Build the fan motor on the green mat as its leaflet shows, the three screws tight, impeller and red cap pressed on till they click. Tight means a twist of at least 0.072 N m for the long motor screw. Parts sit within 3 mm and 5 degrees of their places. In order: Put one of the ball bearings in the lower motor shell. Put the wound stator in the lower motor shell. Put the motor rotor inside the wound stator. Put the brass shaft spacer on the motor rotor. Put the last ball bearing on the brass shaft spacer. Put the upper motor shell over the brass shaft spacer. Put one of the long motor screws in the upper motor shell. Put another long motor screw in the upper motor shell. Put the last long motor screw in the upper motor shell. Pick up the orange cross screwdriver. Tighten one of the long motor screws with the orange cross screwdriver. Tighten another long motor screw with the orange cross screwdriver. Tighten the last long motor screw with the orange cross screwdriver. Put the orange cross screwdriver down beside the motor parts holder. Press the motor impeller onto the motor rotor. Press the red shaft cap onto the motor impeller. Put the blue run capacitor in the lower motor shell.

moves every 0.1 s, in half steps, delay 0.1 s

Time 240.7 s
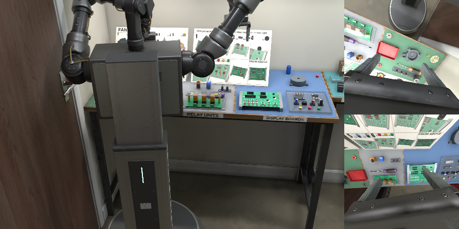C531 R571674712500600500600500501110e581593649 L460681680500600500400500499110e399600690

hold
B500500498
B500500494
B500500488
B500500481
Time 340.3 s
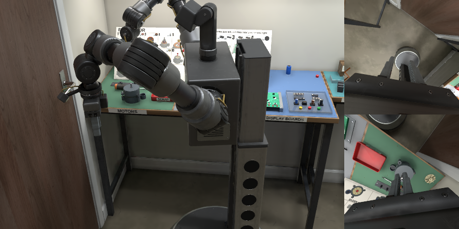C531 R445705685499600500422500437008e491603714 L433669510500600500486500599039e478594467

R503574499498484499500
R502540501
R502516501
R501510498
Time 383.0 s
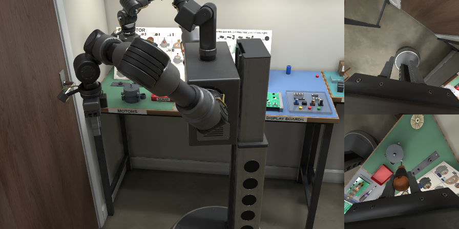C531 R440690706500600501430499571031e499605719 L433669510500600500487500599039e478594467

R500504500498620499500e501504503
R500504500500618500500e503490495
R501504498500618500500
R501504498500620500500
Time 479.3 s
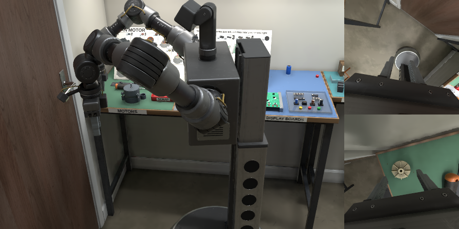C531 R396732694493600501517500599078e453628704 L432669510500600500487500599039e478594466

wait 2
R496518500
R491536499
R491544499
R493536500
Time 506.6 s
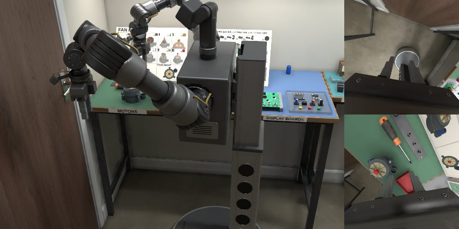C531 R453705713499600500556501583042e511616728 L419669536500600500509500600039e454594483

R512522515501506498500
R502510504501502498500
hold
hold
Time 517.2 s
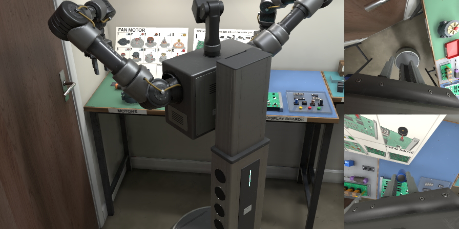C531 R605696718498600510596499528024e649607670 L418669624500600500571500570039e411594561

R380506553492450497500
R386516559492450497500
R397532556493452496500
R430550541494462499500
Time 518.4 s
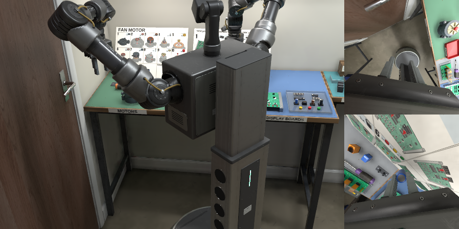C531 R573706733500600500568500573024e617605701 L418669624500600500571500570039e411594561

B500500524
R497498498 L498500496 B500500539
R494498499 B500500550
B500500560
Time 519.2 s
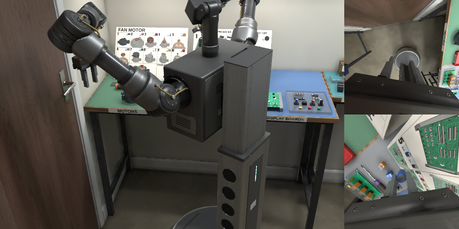C531 R534707737500600500548500588024e584605717 L412669592500600500551500586039e420594529

B500500579
B500500577
B500500571
B500500563
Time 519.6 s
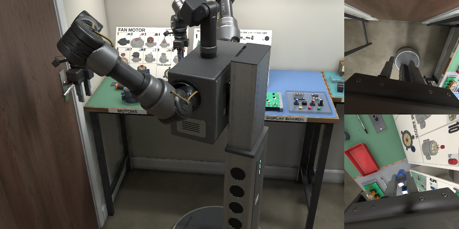C531 R499707732500600500527500596024e552605724 L412669563500600500531500595039e435594504

B500500554
R502500501 B500500542
R503500502 L501500503 B500500530
B500500516
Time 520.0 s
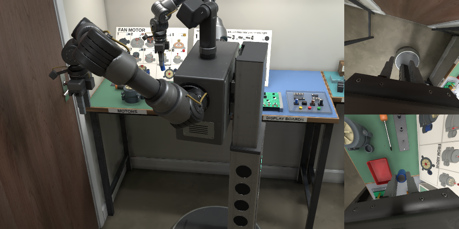C531 R475707724500600500511500599024e529605724 L417669543500600500515500599039e448594488

R503500502 L500500504
hold
hold
hold
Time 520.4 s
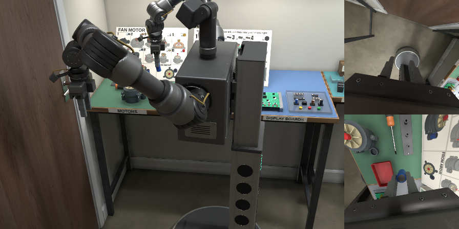C531 R472707722500600500508500600024e526605724 L418669540500600500512500599039e451594486

hold
R501470498501498503500
R500438500501494503500
R497404498501488506500
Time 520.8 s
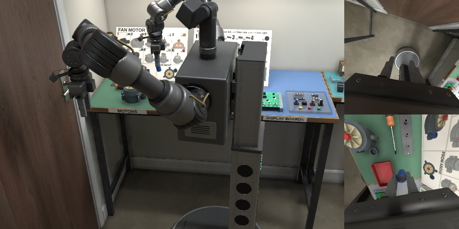C531 R472705722500600500508500600024e527604724 L418669540500600500512500599039e451594486

R492392490500484507500e541462471
R477406469499482509500e529476480
R461438450499482509500e502484485
R449504438499482509500e469500497
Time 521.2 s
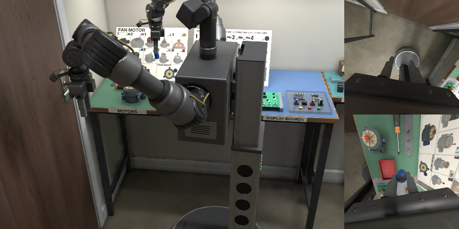C531 R470686720494600500498500600024e535597718 L418669540500600500512500599039e451594486

R444558435498482511500
R449594438498482511500
R455602444498482511500
R460604447496482510500
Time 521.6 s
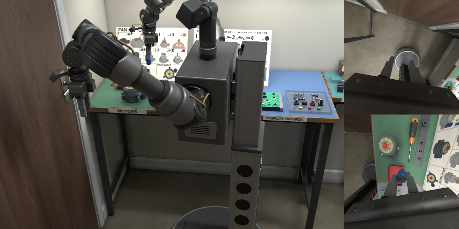C531 R459693707489599499486499599024e525599719 L418669540500600500512500599039e451594486

R464606452495484511500
R476604466497490508500
R491596485
R498572496499498502500
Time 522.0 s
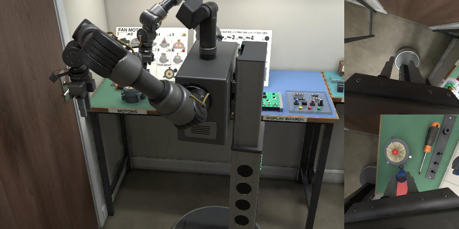C531 R452713699483599496475500597024e511609723 L418669540500600500512500599039e451594486

R502544501
R502522501
R502512501
R500506500
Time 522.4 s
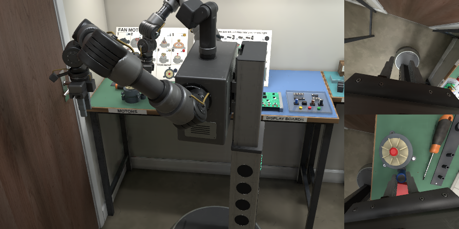C531 R452724698483598495475500597024e506615725 L418669541500600500512500599039e451594486

hold
R500502500
hold
hold
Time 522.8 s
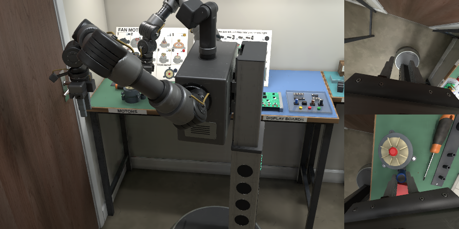C531 R452725698483598496475500597024e505615725 L418669540500600500512500599039e451594486

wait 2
R495506497
R490512496
R492520497
R494524499
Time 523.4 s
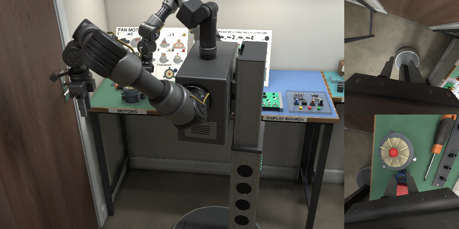C531 R451726698483598496475500597024e503616724 L418669540500600500512500599039e451594486

R497526501
R499524502
R500520500
R498512499
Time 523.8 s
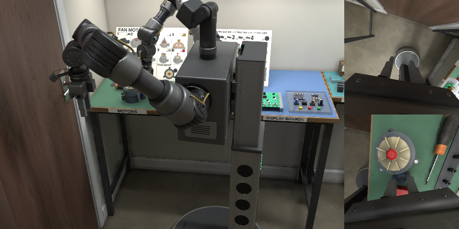C531 R451731698483598496474500597024e500619725 L418669540500600500512500599039e451594486

R498506499
hold
hold
R498500499500500500515
R498500499500500500510
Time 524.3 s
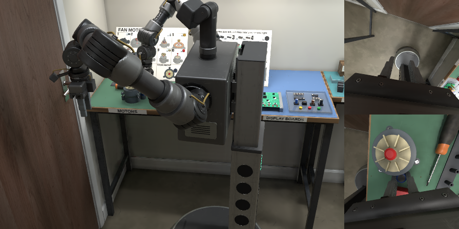C531 R451733698483598496475500597024e500620725 L418669540500600500512500599039e451594486

hold
hold
R502500501
hold
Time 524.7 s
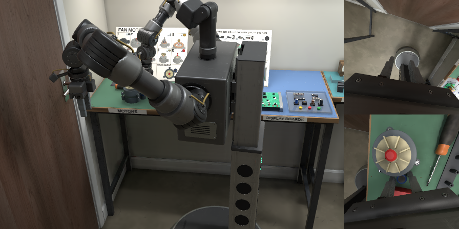C531 R450733698483598496475500597034e499620725 L418669540500600500512500599039e451594486

hold
R500500500
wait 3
R500484500
R500464500
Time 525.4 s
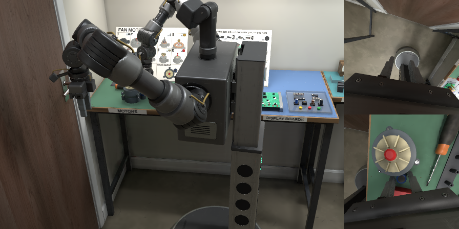C531 R450733698483598496475500597034e499620725 L418669540500600500512500599039e451594486

R498440499
R503424495
R514410478
R526406462e552456492
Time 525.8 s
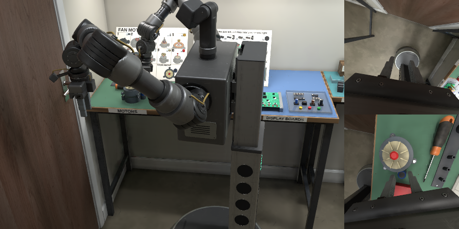C531 R450723698483598496475500597034e504614724 L418669540500600500512500599039e451594486

R535404451500500500500e555458491
R538416450
R530448460
R520484472
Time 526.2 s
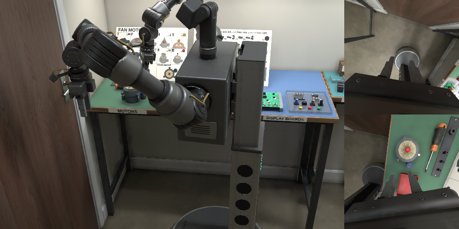C531 R456704689482598496475500597034e515604721 L418669540500600500512500599039e451594486

R509504485
R503508495
hold
hold
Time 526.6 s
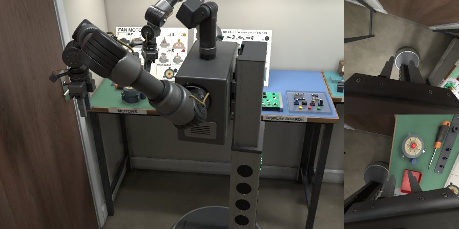C531 R459703685482598496475500597034e515602719 L418669540500600500512500599039e451594486

hold
hold
hold
hold
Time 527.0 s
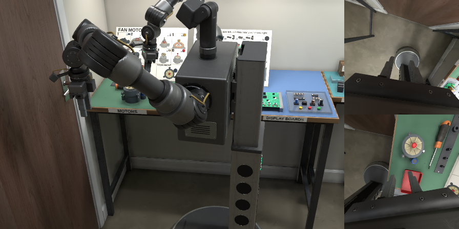C531 R459703685482598496475500597034e515602719 L418669540500600500512500599039e451594486

hold
hold
R500500500
hold
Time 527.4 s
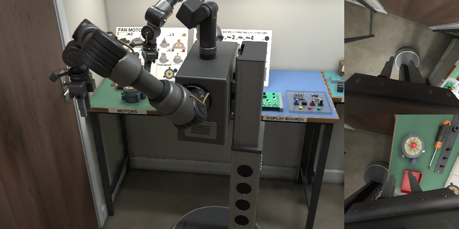C531 R459703685482598496475500597034e515602719 L418669540500600500512500599039e451594486

hold
hold
hold
hold
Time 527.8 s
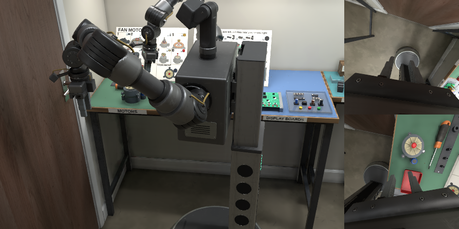C531 R459703685482598496475500597034e515602719 L418669540500600500512500599039e451594486

done
